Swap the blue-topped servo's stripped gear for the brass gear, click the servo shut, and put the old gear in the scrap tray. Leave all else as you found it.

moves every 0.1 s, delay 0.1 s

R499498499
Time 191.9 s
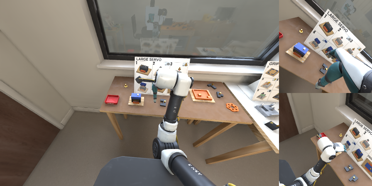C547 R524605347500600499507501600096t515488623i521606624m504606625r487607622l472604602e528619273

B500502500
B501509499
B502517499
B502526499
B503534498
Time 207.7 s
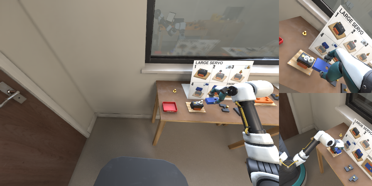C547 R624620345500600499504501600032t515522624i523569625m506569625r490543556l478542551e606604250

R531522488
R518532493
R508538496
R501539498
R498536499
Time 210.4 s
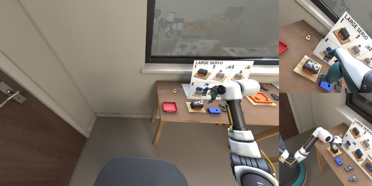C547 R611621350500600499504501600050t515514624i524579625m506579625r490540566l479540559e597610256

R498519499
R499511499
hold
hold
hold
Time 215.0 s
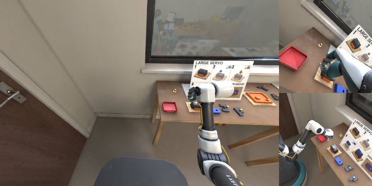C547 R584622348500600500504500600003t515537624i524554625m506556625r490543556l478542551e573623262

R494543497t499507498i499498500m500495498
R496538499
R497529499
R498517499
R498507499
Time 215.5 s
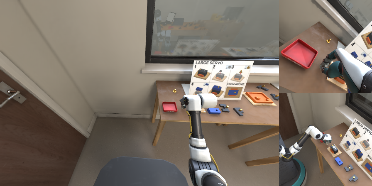C547 R580643347500600499504501600003t515537624i523554625m506557625r490543556l478542551e565629253

hold
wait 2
Rt500504499i500499500m500497499
R499497499t501500500i500499500m500499500
R499496499t500498500i500502500m500502500
R499495500t500496500i500505500m500504500
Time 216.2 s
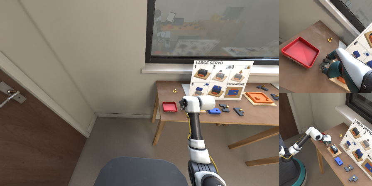C547 R580644347500600499504501600005t515536624i524554626m506557626r490543556l478542551e565629253

R499489500t500490500i501513500m500511500r500499502l500499501
R499481501t500488500i500515500m500512500r500500504l501498505
R499472506t500492500i500510500r500499504l500499503
R498468515m500503500l501498503
R499477530r500497504l501498503
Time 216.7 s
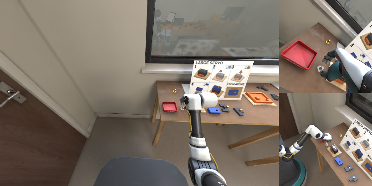C547 R580636349500600500504500600031t515524624i524569626m506570626r490542560l478540555e565627259

R500489544r500498504
R501498551r500499504
R501500553l500500501
R501501552r500500502
R499500549l500501501
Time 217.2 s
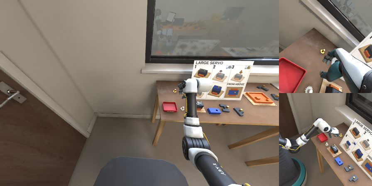C547 R581632370499600498504502600031t515524624i524570626m506570626r490540565l479538558e561617276

R498499545
R497499539l500501501
R497499529
R497499519
R498499510
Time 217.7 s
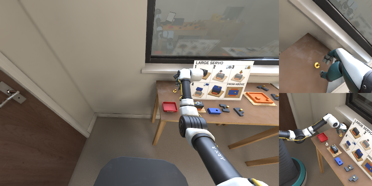C547 R580633391499600498504502600031t515524624i524570626m506570626r490540566l478539559e557601292

hold
hold
hold
hold
R496505498
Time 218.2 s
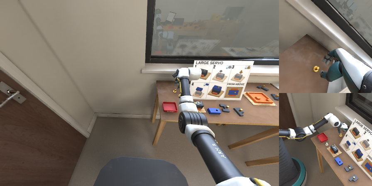C547 R580633394500600499504501600031t515524624i524570626m506570626r490540566l478539559e557598294

R494512498
R495518498
R497517499
R498515498
R498512498
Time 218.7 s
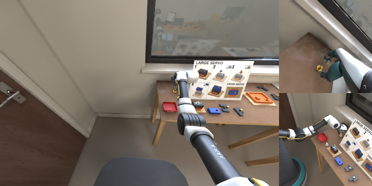C547 R579640394500600499504501600031t515524624i524570626m506570626r490540566l478539559e556600293

R499506498
hold
hold
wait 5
Rt500505500i500494500m500494500
hold
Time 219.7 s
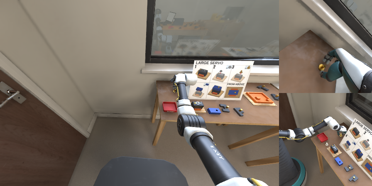C547 R578644393500600499504501600031t515524624i524570626m506570626r490540566l478539559e556601292

R499498498t500505500i500494500m500494500
Rt500504500i500494500m500494500
Rt500504500i500494500m500494500
Rt500504500i500494499m500494499
Rt500504500i500493499m500494499
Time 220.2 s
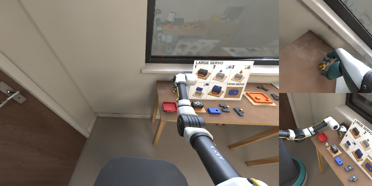C547 R578644393500600499504501600014t515531624i524560626m506560626r490540566l478539559e556601292

Rt500504500m500494500
Rt500504500i500495500m500495500
Rt500501500i499500500m500500499
R499498499t500506498i499498499m500499498r500500499l501500499
Rt500507498r500500497l501500497
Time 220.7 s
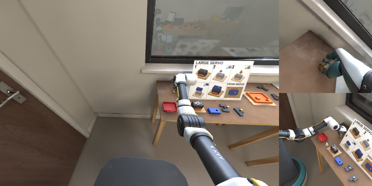C547 R578644393500600499504501600006t515534625i524555626m506554625r490540566l478539559e556601292

Ri499497499m500498499
Ri499496498m500497499r500500497l500500497
R499495499r500500497l500500498
R498491500i499496499r500500497l500501498
R498485500
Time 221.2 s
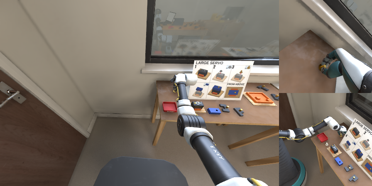C547 R578643393500600499504501600004t515535624i524555625m507554625r490540562l479539555e556601292

R498479499
R499477499t501506498r500501499l500501499
R499479498
R500485498
R500492499r500501499
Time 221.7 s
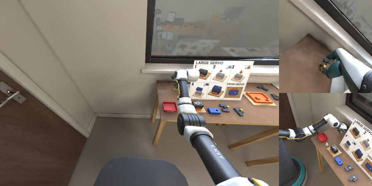C547 R578634393500600499504501600004t515535624i524555626m507554625r490541560l478541554e556600293

R499496499
hold
hold
R504492493
R510484485
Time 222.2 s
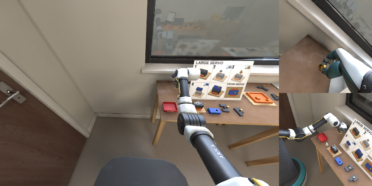C547 R579633392500600499504501600004t515535624i524555626m507554625r490541559l478541554e556600293

R517476477500499500500
R522471471500498501500
R527471464500498500500t501507498i499495498r500501499l500500499
R529476459500498500500t501508498m499497499r499501498
R530484457499497500500l500500498
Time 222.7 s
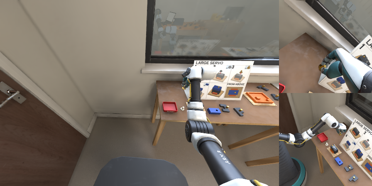C547 R589622380500600500502500600004t515535624i524554625m507554625r490542558l478541553e565605287

R531489456499497500500t501509498r500501498
R532494454499497501500
R531496455i499495498
R526498462500498500500
R519500471500498500500
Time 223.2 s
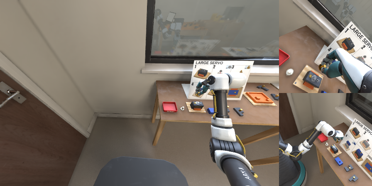C547 R605618358500600500498500600003t515536624i524555625m506554625r490543556l478541551e586611269

R511505481
R506509488
R501511494
R499510497
R499506498
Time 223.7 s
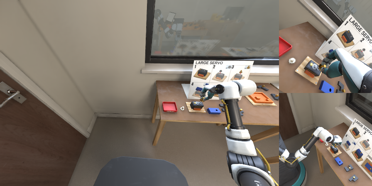C547 R609623351499600500497500600003t515536624i524555625m506554625r490543556l478541551e596611256

hold
hold
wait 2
R499500499500501500500
R499502499500503500500
R499503499
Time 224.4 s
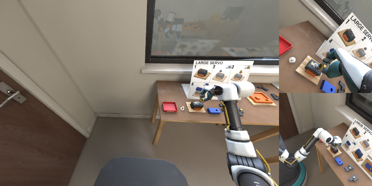C547 R609625351499600499498501600003t515536624i524555625m506554625r490543556l478541551e596611256

R500503499
R500502499
R499501500
R498501499
R499501499
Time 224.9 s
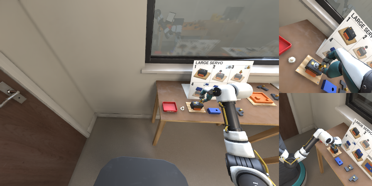C547 R610627351499600499499501600003t515536624i524555625m506554625r490543556l478541551e596612256

R499501499
R499501499
R498501500
R498501500
R499501500
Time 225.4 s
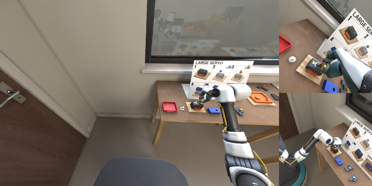C547 R609628351499600499499501600003t515536624i524554625m506554625r490543556l478541551e595613255

R499502499
hold
hold
hold
Rt500504499i499497499m500499500
R499499499t500501500i500501500m500500501
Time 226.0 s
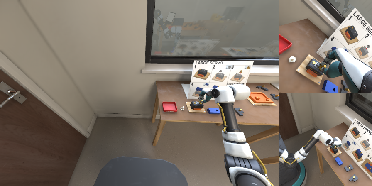C547 R610629351499600500499500600003t515536625i524554625m506553625r490543556l478541551e595613255

R499498499t500498500i500502500m500502500
R499497500t500496500i500504500m500505500
R499491500t500490499i500512500m500513499r500499502l500500502
R500484499t500479500i500521500m500523500r500498504l500499504
R507477496t500478500i500524500m500525500r500499503l500499503
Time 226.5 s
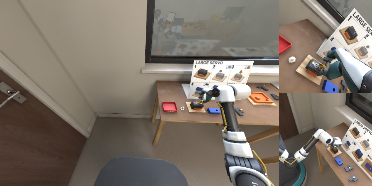C547 R609627351499600500499500600020t515528624i524563625m506563625r490542558l478541552e595613255

R517476492500501500500i500517500r500499506l501498503
R532481485500502500500r500499505l501499503
R543490480500502500500t500498500r500499505l501499503
R547504479500502500500
R543515482500503500500l500500502
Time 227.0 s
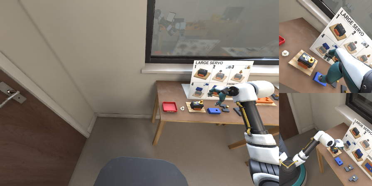C547 R624620345500600499501501600060t515509625i524584625m506584625r490540565l479539558e607603249

R528527488
R514535494
R505532498
R502523500
R500510500
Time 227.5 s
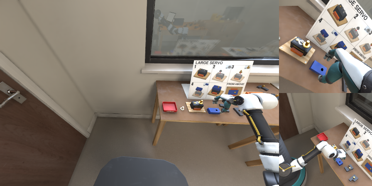C547 R635635341499600499504501600060t515509625i524584625m506584625r490540566l479539559e611601241

hold
R499498499
hold
hold
R499507500500501500500
R498516500500502500500
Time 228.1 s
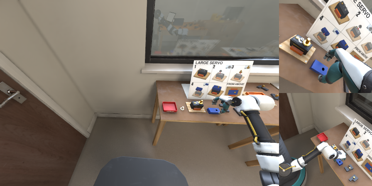C547 R635637341500600499504501600060t515509625i524584625m506584625r490540566l479539559e610602242

R498520500
R499518501
R499510501
hold
hold
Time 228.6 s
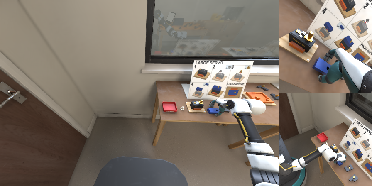C547 R635645342499600499505501600060t515509625i524584625m506584625r490540566l479539559e607606243

R499498499
hold
Rt500504500i500495500m501495500
hold
Rt500504500i500495500m500495500
Rt500504500i500495500m500495500
Rt500504500i500495500m500495500
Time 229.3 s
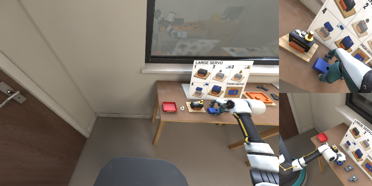C547 R635645342499600499505501600051t515513625i524579625m506579625r490540566l479539559e607606243

Rt500504500i500495500m500495500
Rt500504500i500495500m500495500
Rt500505500i500495500m500495500
Rt500505500i500495500m500495500
Rt500505500i500495500m500495500
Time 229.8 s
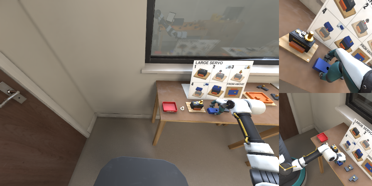C547 R635645342499600499505501600037t515519625i524571625m506571625r490540566l479539559e607606243

Rt500502500i500499500m500499500
Rt501514497i499495498m500495498r500500499l500500499
Rt502526493i498489497m499490496r500500497l501500497
Rt503532489i498485495m499486494
R498494499r500500497l501501497
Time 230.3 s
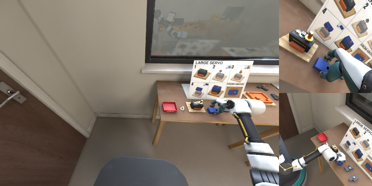C547 R635645342499600499505501600033t515522624i524570625m506570625r490540564l479539557e607606243

R498486498t503531490i498483495m500484494r500500497
R499476498r500500497l500500498
R500467498r500500497l500500498
R500460499
R500457500r500501497l500501498
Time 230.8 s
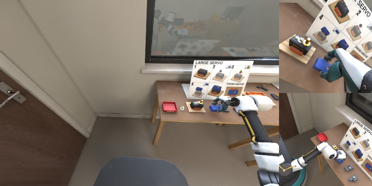C547 R635636342500600499505501600032t515522624i524569625m507569625r491540560l479540554e610603242

R500460500
R500469500
R500479499r499501499l500501499
hold
hold
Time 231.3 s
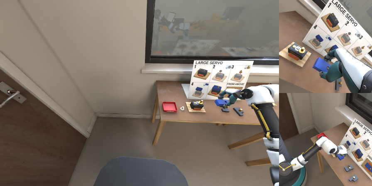C547 R635621342500600499505501600032t515522624i524569625m507569625r490541557l478541552e614596243

Rr500501499
hold
R497498500
R488497502
R477497506
R465498510500499500500
R455498513
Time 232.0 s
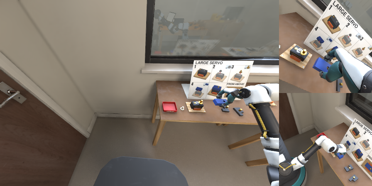C547 R630621344499600499505501600032t515522624i524569625m507569625r490542556l478541551e610600246

R450498514500499500500
R451498513500499500500
R460499511500499500500
R473502508
R486506505
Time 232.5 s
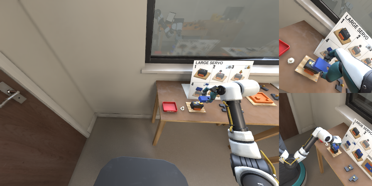C547 R609621350499600499504501600032t515522624i524569625m507569625r490542556l478541551e597611256

R493510501500499500500
R497511500
R499510499
R499506500
hold
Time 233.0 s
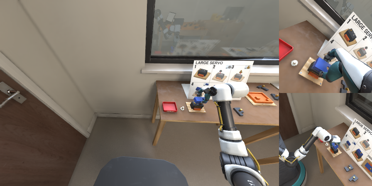C547 R606626351499600499503501600032t515522624i524569625m507569625r490542556l478541551e592614257

hold
hold
hold
R499501499500502500500
R500503500500503500500
R500504500
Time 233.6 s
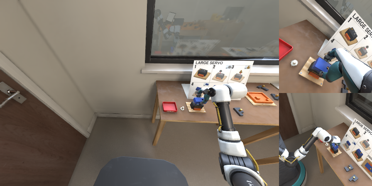C547 R606627351499600499504501600032t515522624i524569625m507569625r490542556l478541551e592615257

R500503500
R499504500
R498504500
R498504499
R499503499
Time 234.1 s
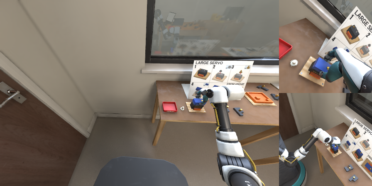C547 R606631352499600499505501600032t515522624i524569625m507569625r490542556l478541551e590616256

R499503499
R499503499
R499503500
R499503500
R499503500t502532489i499485496r500501499
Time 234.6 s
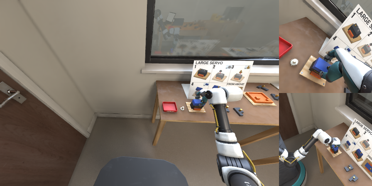C547 R606632352499600499505501600032t515522624i523568625m507569625r490542556l478541551e590616256

R500504500
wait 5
R499501500
R499499500
R499498501
hold
